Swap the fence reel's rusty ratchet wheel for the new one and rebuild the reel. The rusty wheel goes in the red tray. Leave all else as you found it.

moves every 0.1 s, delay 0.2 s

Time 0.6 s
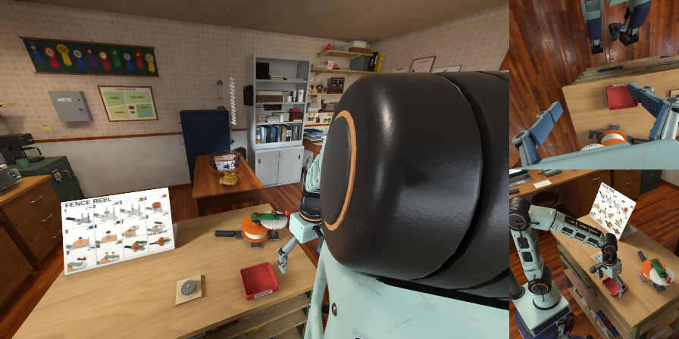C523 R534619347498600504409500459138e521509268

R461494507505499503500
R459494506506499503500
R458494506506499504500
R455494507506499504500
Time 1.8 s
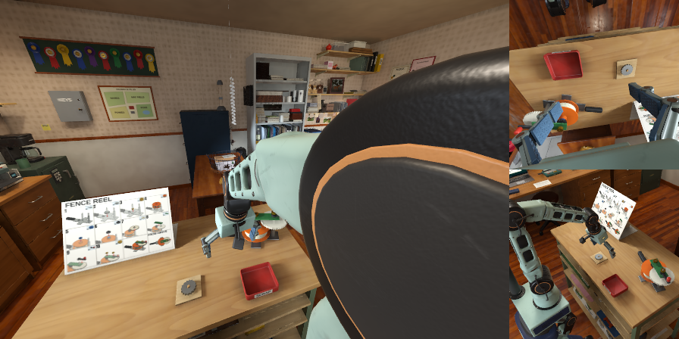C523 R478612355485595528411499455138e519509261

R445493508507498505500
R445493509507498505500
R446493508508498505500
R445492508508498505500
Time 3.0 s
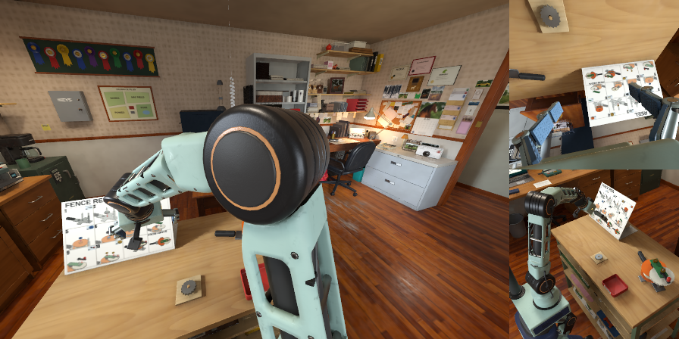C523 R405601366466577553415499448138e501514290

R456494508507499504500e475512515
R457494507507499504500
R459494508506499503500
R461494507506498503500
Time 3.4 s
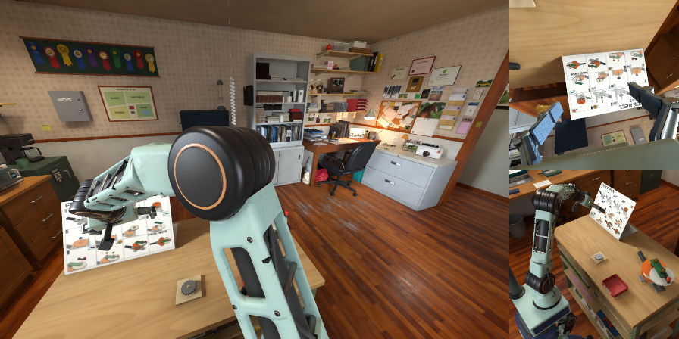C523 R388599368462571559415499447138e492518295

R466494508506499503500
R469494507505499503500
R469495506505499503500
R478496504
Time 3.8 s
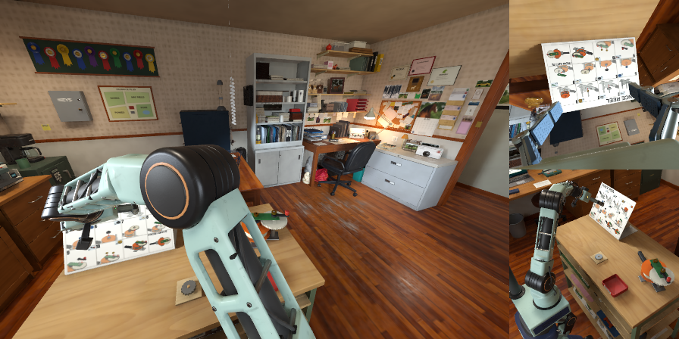C523 R371597371458565563416500445138e481524299

R491498502502499501500
hold
hold
R502500501500501500500
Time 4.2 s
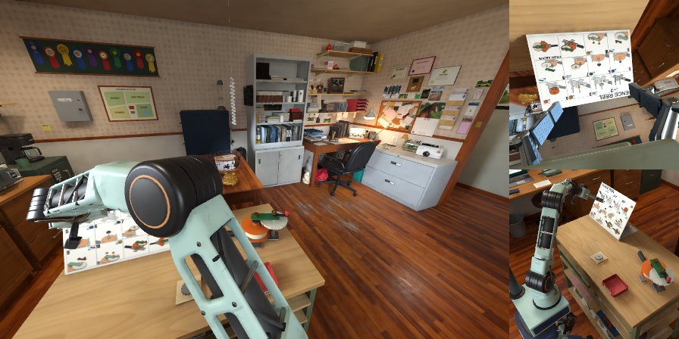C523 R364595372456562565417500444138e475528300

R513501502499504500500
R525501503498508500500
R535501505497510499500
R539502507497511499500
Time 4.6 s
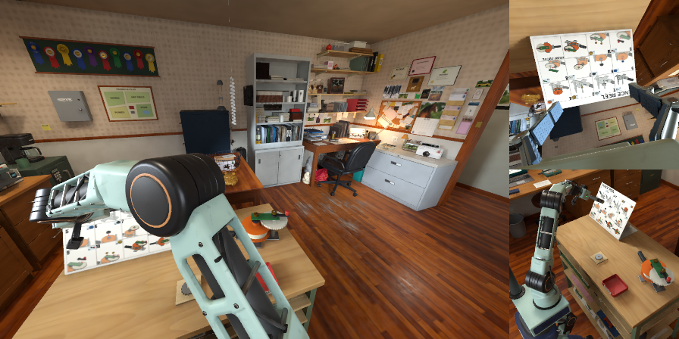C523 R369596373460562567414499449138e477526299

R542503509497513499500
R543504510496514499500
R546505510496514498500
R549506511496514498500
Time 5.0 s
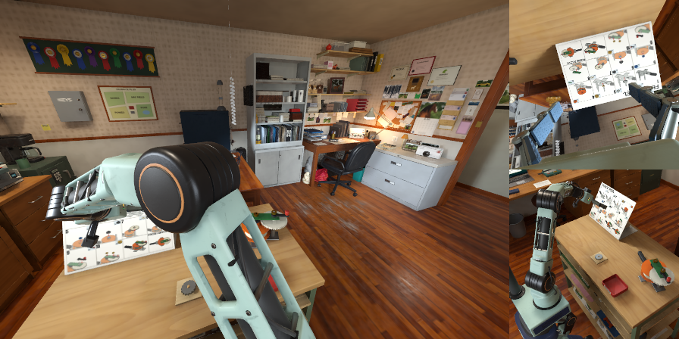C523 R384597376471565570407498463138e481523296

R551507512496515498500
R551507513496516498500
R551506514495517498500e512497503
R550506516495517499500
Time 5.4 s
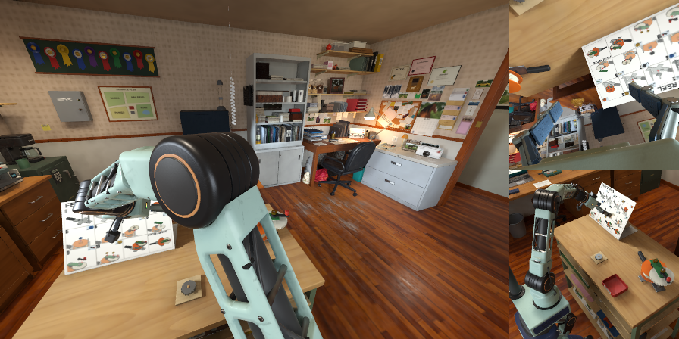C523 R409600382490570570401498487138e488519294

R551507518496516499500
R552508519496515499500
R551509519496515500500
R550510519495515501500
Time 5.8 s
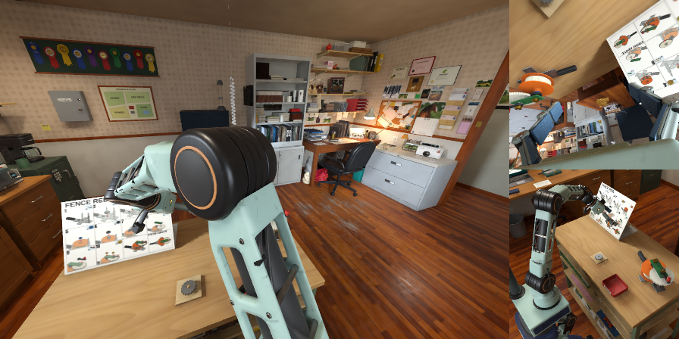C523 R428602388505574567400499508138e492518295

R548511519496514501500
R548511520496514501500
R545512519496513501500
R544512519496513501500
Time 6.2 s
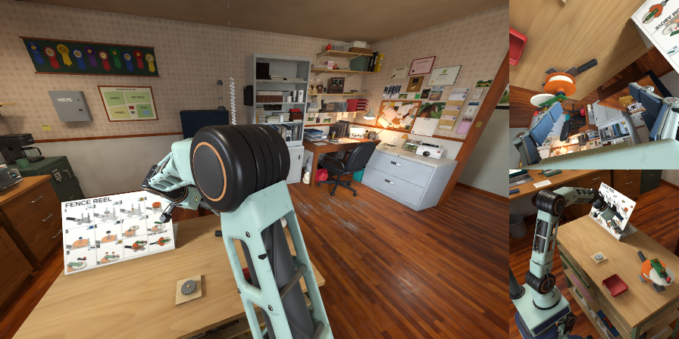C523 R449606396517579560404499529138e496518298

R542511518497512501500
R540511516497512501500
R536511514497511501500
R534511515497510501500e507506516
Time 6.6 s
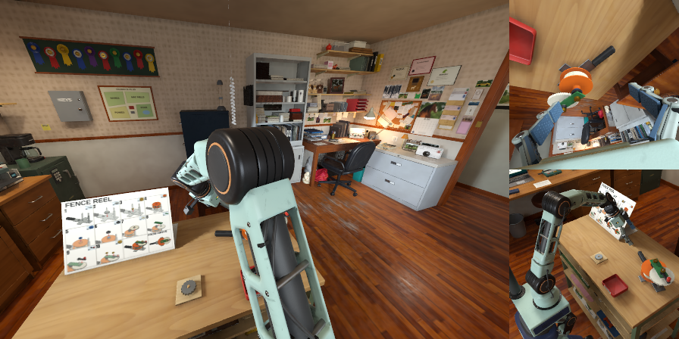C523 R468612404526582551412499547138e498519303

R531510514498509501500e507506515
R528509512498508501500
R516505507
R506501502
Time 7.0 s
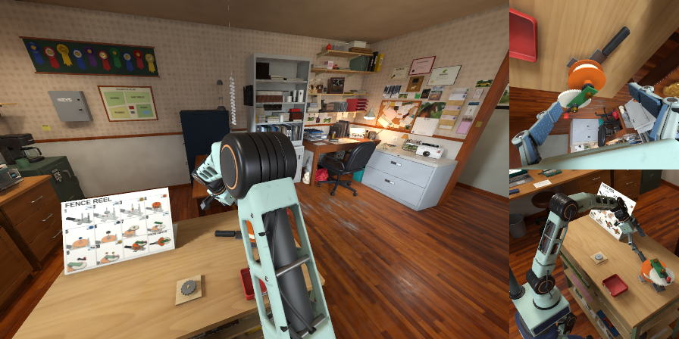C523 R483616410532585543420500560138e500522310

hold
R500499500
R500500501500501500493
R502500502499505502500
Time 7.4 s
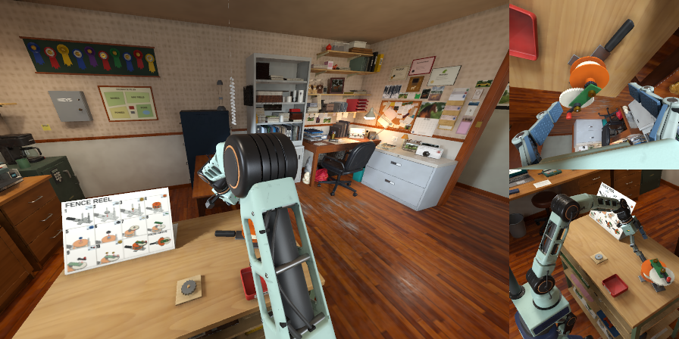C523 R486617412532585542421500561138e501523311

R504500504498508504484
R507500506497510506500
R508500506496511507486
R508499507496513508500
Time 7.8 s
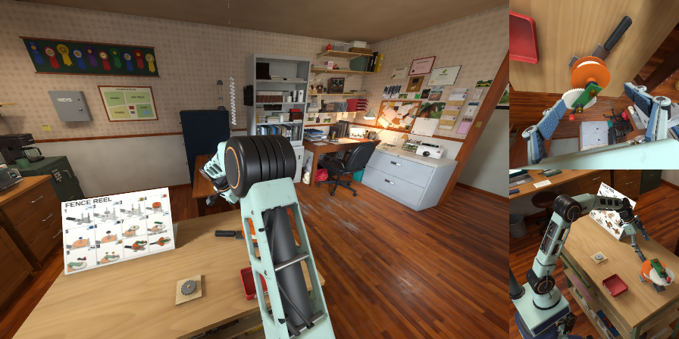C523 R487617413532588536428498569121e502524314

R509499508496514508483
R509499508496514509500
R509499507496514509482
R509498508496515509500
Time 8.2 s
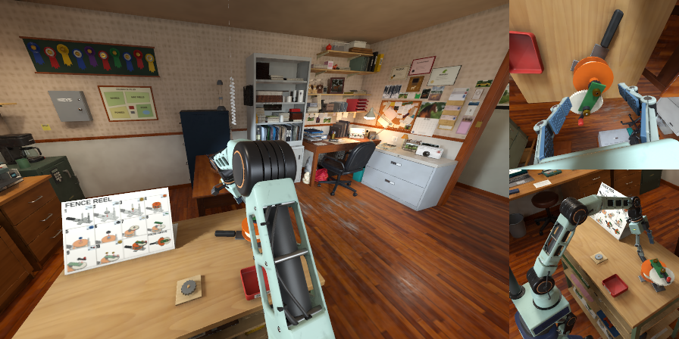C523 R490617416528593526442495581100e503527319

R509499508496515509482
R510499508496515509500
R510499508496515509483
R509499508496515508500
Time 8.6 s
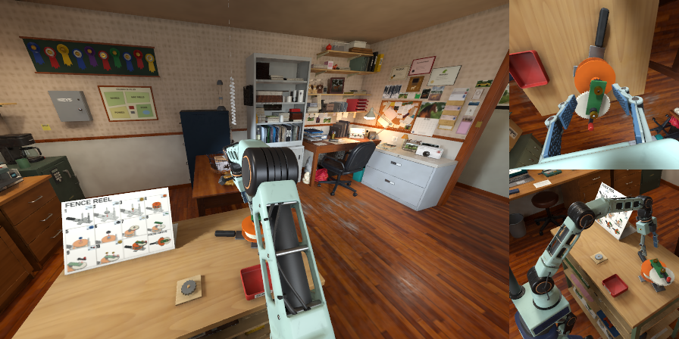C523 R495616419518598513465494594076e507533327

R508500508496514508485
R507499507496512508500
R508499506497512507489
R507499506497511506500
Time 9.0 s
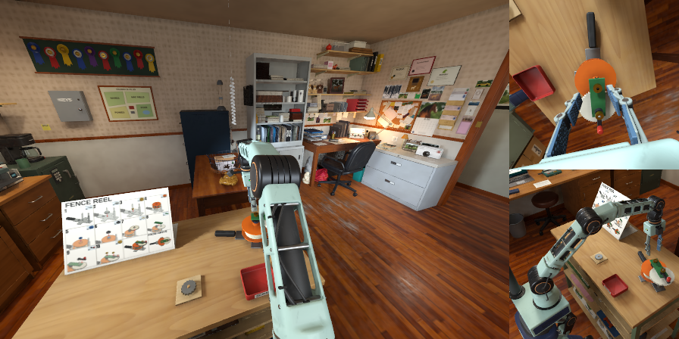C523 R498615423507600504486497599055e511540334

R506499505497509505500
R503500503499505503500
hold
hold
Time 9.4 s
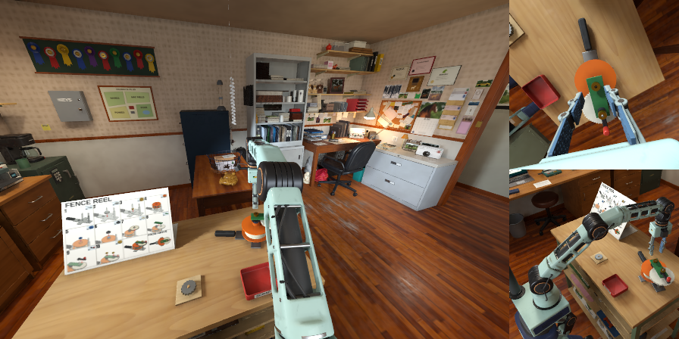C523 R501615425501600500499500600048e513544338

R500500501500500500500
hold
R500500500
R500502500500500500503
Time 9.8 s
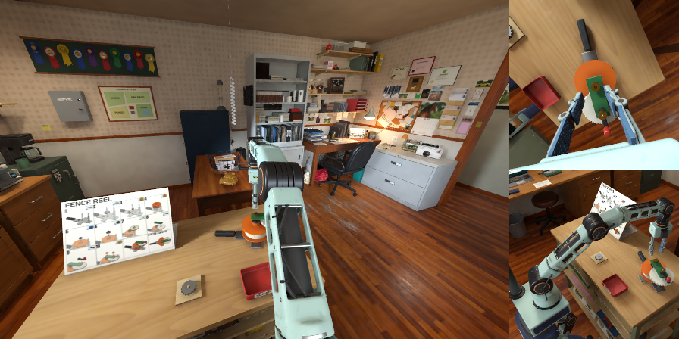C523 R501615425500600500500500600048e514544338

R501510501
R502519503500501500496
R502526503
R502529502500501500500
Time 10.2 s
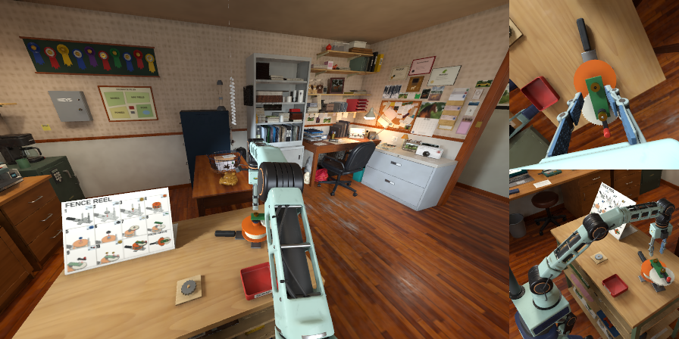C523 R501618425500600500500500600051e514544338

R501527501500501500500
R500523501
R500513501
R500505500
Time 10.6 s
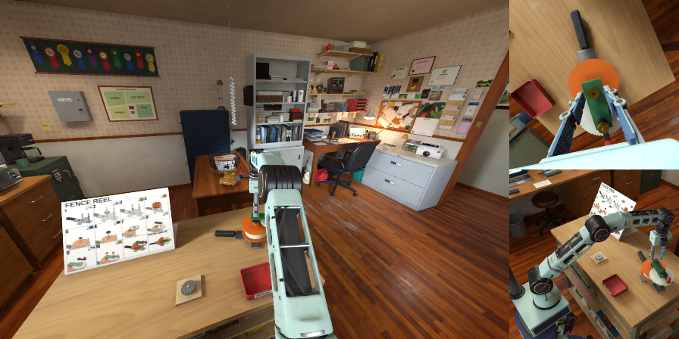C523 R502629426500600500501500600044e514547340

hold
hold
R500500499500500500494
R501500498
hold
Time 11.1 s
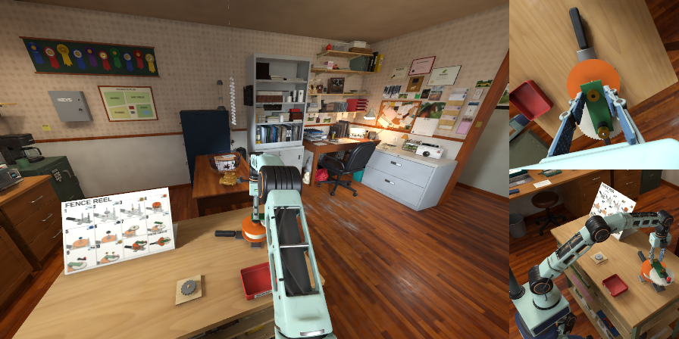C523 R502632426500600500501500600044e514547340

hold
hold
R499500500500500500475
hold
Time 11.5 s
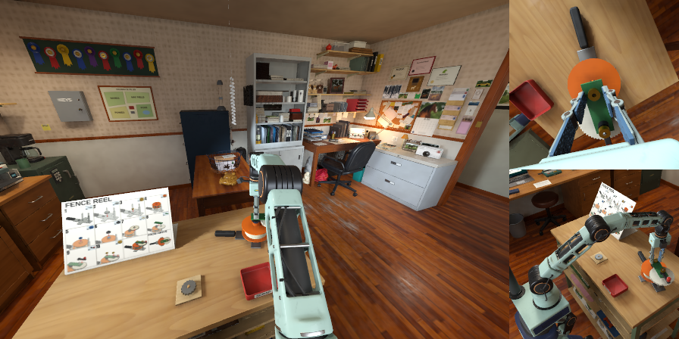C523 R502632426500600500501500600038e514547340

R500500500
hold
hold
hold
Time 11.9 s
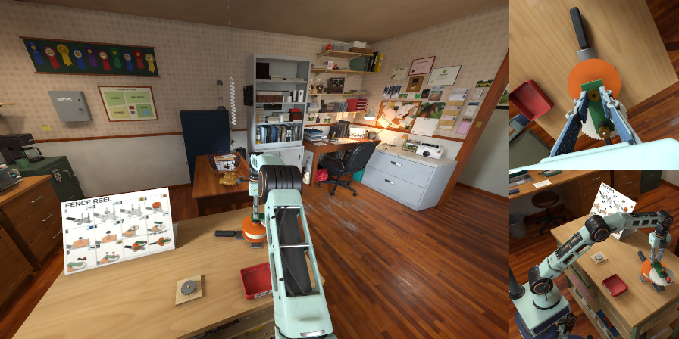C523 R502632426500600500501500600026e514547340

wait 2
R500499500
R500498500
R500496500
R500494500
R500492499e504499499
R500490499
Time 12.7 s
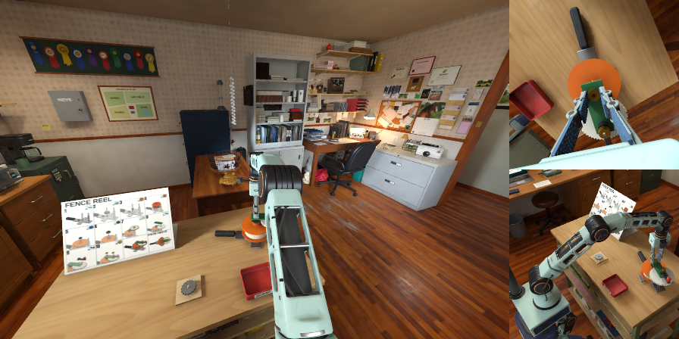C523 R502632425500600500501500600026e514546340

R500488499
R500486500
R500485500
R500486499
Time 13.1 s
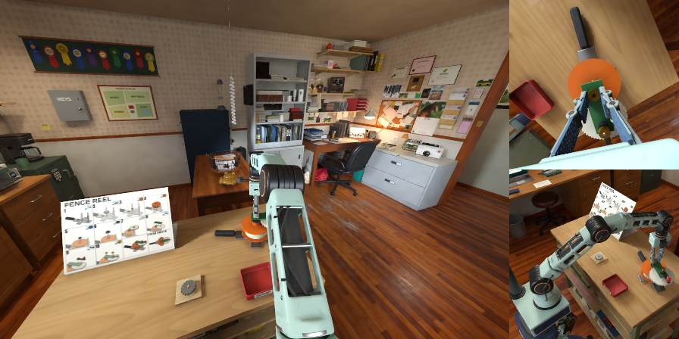C523 R502631425500600499502501600026e515546339

R500481499
R500482499
R500486499
R500492498
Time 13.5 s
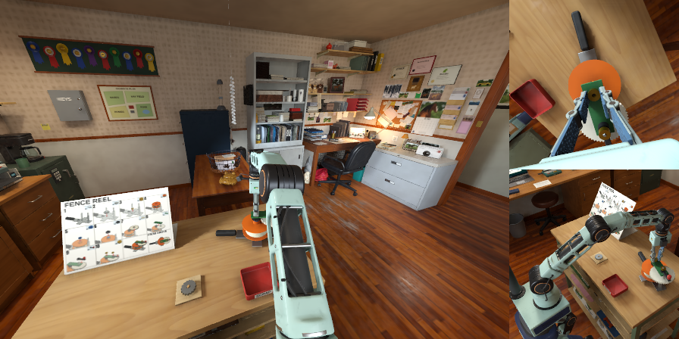C523 R502627425500600499501501600026e515546339

hold
hold
hold
hold
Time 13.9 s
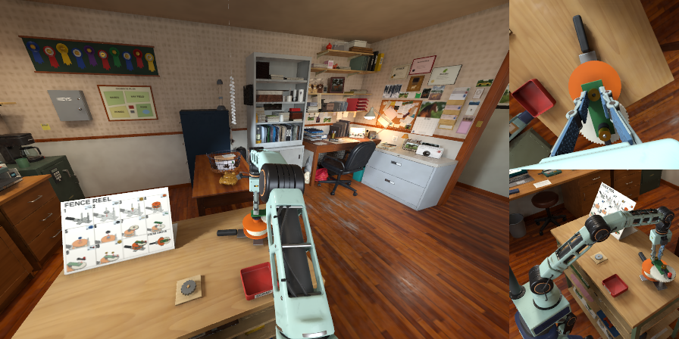C523 R502627425500600500501500600026e515546339

R500492498
R501491497
hold
hold
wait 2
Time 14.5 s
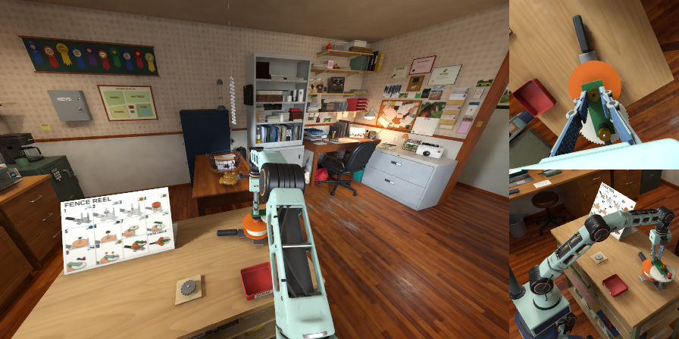C523 R502626425500600500501500600026e515545338

hold
R500493498
R500494498
R501496498
R501497498
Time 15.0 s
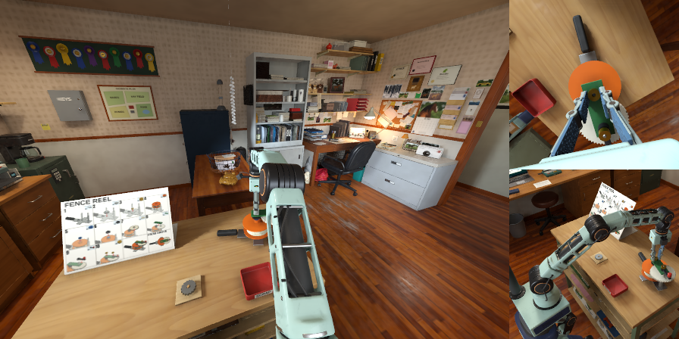C523 R502627425500600500501500600026e515545338

R500497498
R499497499
R500497499
R500497498
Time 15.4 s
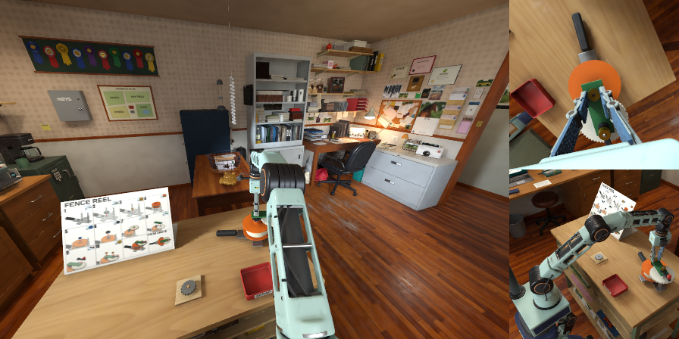C523 R502629425500600500501500600026e515545338

R500497498
R499497498
R500496499
R500496499
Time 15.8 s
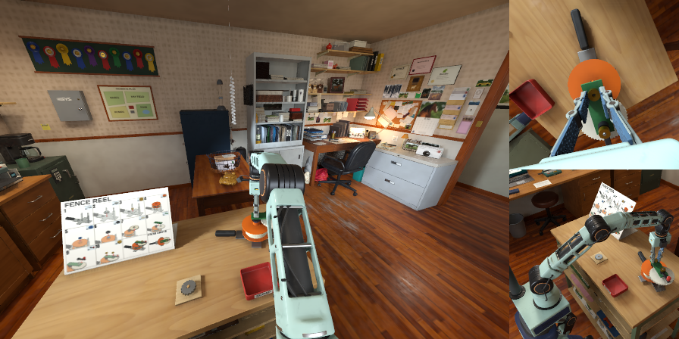C523 R502631425500600500502500600026e515546339

hold
hold
R500495499
hold
R500496499
R500497499
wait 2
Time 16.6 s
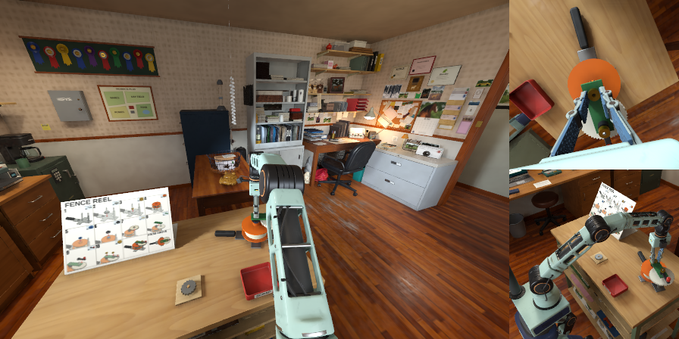C523 R502631425500600500501500600026e515546339

hold
R500497499500495500500
R500497499500490500500
R500497499500487500500
R500497499500486500500
R500497498500484500500
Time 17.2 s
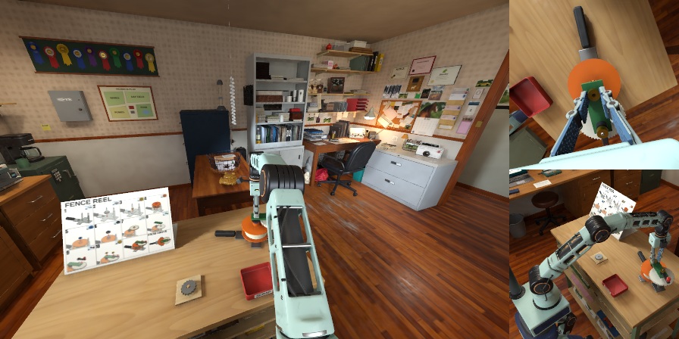C523 R502631425500600500494500600026e515546340

R500497498500483500500
R500497498500483500500
R500497498500482500500
R500497498500483500500
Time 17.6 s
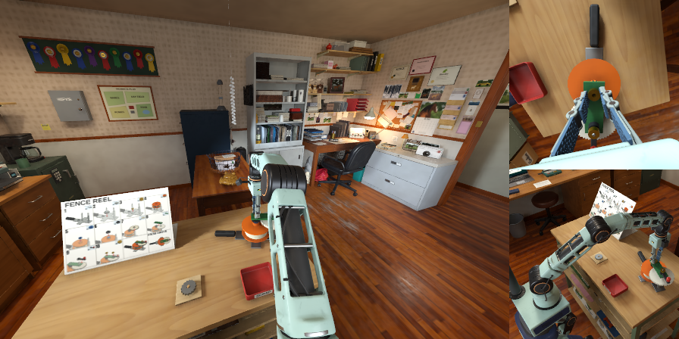C523 R502631425500600500472500596026e516546339

R500497498500483500500
R500497498500484500500
R500497498500485500500
R500497498500486500500
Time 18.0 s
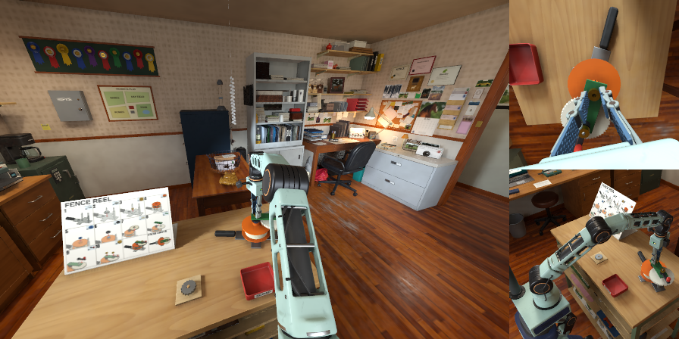C523 R502631425500600500448500585026e517546340

R500497498500489500500
R500497498500493500500
hold
hold
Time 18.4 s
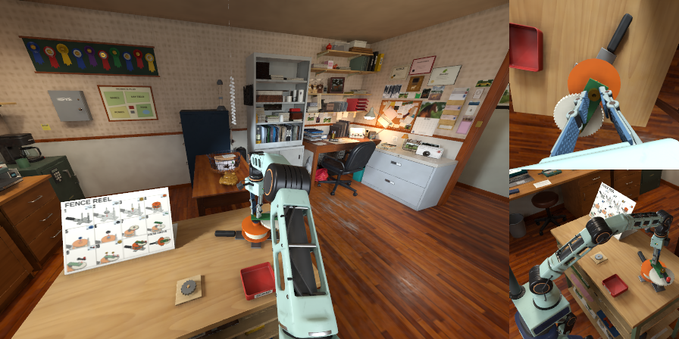C523 R502631425501600500432500573026e518546340

R500496498500482500500
R500496498500463500500
R500496498499456500500e512503502
R500496498499455500500e512504503
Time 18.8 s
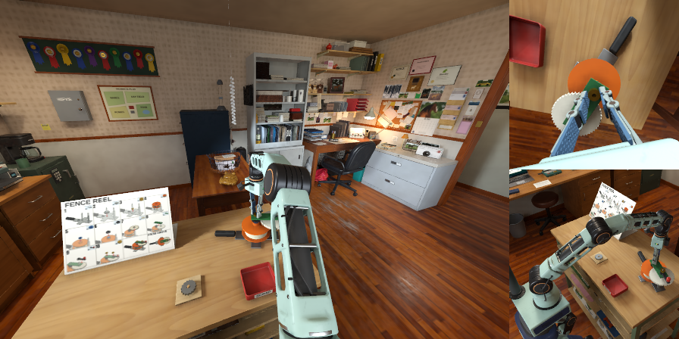C523 R502631425501600500418500557026e520546340

R500496498499455501500
R500496498499455500500
R500496498500455500500
R500496498500455500500
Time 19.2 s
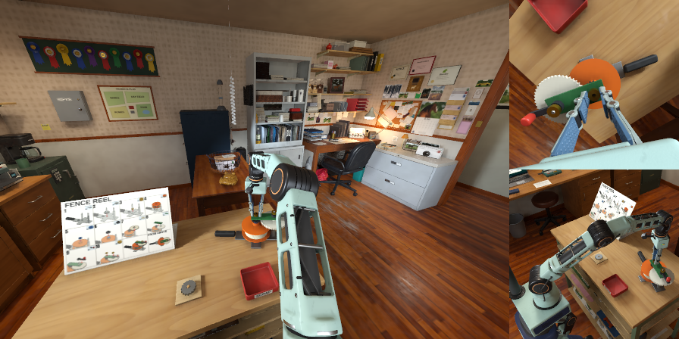C523 R502631425500600500400500503026e523548340

R500496498500455500500
R500496498499455500500
R500496498499455500500
R500497498500455500500
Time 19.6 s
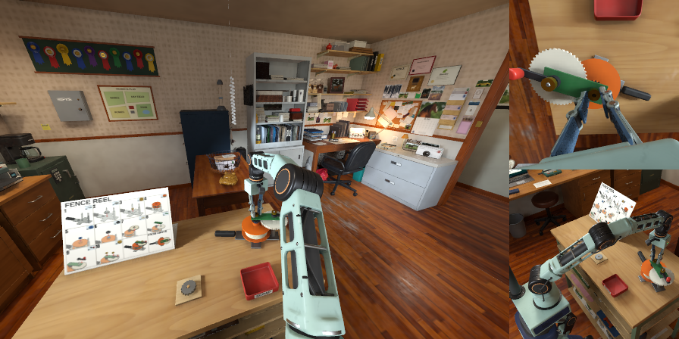C523 R502631425500600500426501433026e527549341

R500497498500455500500
R500497498499458500500e510507503
R500497499500474500500e508506503
Re503502501
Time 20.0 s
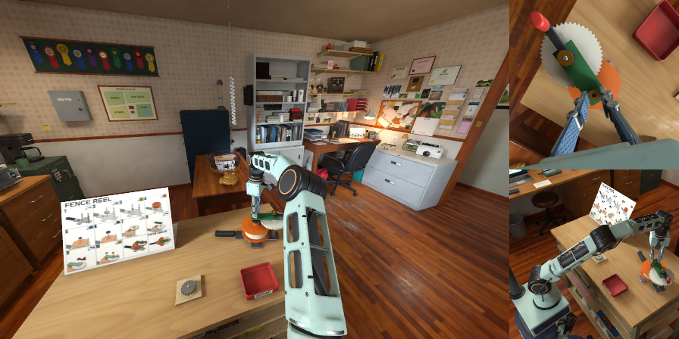C523 R502631425500600500476500403026e529550342

hold
hold
R500497498500480500500
R500496498500461500500
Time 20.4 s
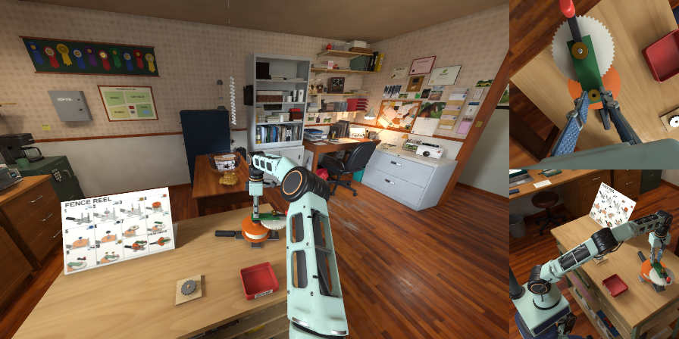C523 R502631425500600500498500400026e531551342

R500496498499454500500
R500496498499453500500
R500496498500453500500
R500496499500454500500
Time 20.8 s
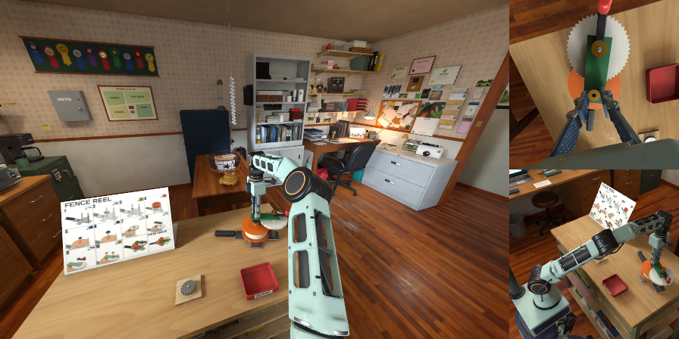C523 R502631425500600500542500409026e532552343

R500496499499454500500
R500496499499453500500
R501496499500453500500
R501496499500457500500e509507502
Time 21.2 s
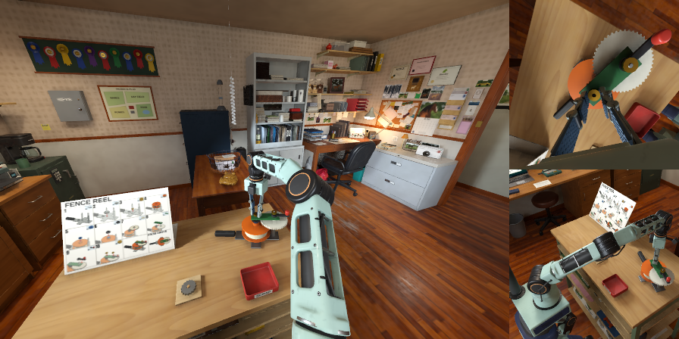C523 R502631425500600500591500458026e534554343

R501496499500474500500e507506502
R500496499500490500500e502502500
Re500500499
hold
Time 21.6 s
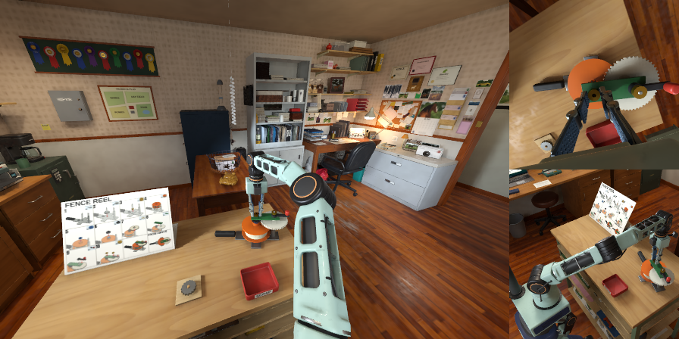C523 R502631425500600500599500514026e537557344

hold
R501495499
R501493499
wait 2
R501499499500500500514
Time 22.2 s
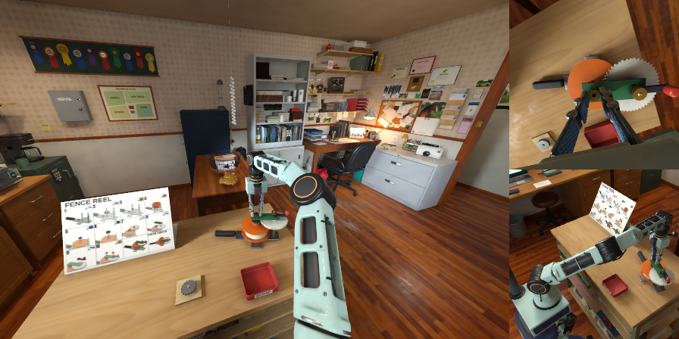C523 R502631425500600500599500516026e537557344

R501499499500500500512
R500502499
hold
R499502499500512500500
